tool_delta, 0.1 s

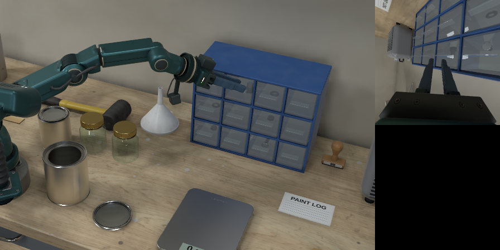R 155 670 1160, 84 44 31, -35 0 94, 19. Camera 1782, 2 57 82, 100 -4 0

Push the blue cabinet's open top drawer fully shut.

R501496489499500500501
